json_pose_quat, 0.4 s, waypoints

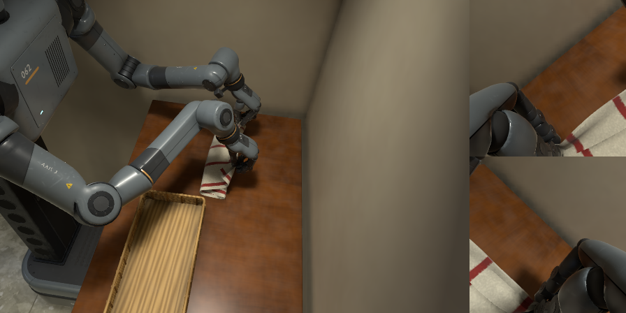R 601 41 89, -14 -2 -99, 98 13 -14, 0, tips 16 36 124, 24 49 124, 6 48 125, -13 47 121. L 593 222 85, -14 0 -99, -99 -1 14, 0, tips 16 -37 125, 24 -50 125, 6 -48 125, -13 -48 121. Base. Camera 609 -643 943, -2 64 -77, 99 12 8
{"right": {"position": [0.601, 0.041, 0.089], "rotation": [0.046, -0.657, -0.750, 0.056], "gripper": 0.000, "thumb": [0.016, 0.036, 0.124], "index": [0.024, 0.049, 0.124], "middle": [0.006, 0.048, 0.125], "ring": [-0.013, 0.047, 0.121]}, "left": {"position": [0.593, 0.222, 0.085], "rotation": [0.050, 0.708, -0.703, -0.051], "gripper": 0.000, "thumb": [0.016, -0.037, 0.125], "index": [0.024, -0.050, 0.125], "middle": [0.006, -0.048, 0.125], "ring": [-0.013, -0.048, 0.121]}, "base": [0.000, 0.000, 0.000]}

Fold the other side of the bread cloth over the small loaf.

{"right": {"position": [0.618, 0.040, 0.087], "rotation": [0.045, -0.661, -0.747, 0.054], "thumb": [0.019, 0.059, 0.115], "index": [0.023, 0.036, 0.119], "middle": [0.006, 0.042, 0.122], "ring": [-0.013, 0.048, 0.121]}, "left": {"position": [0.609, 0.221, 0.085], "thumb": [0.020, -0.064, 0.114], "index": [0.023, -0.036, 0.118], "middle": [0.006, -0.043, 0.122], "ring": [-0.012, -0.048, 0.121]}, "base": [0.000, 0.000, -0.001]}
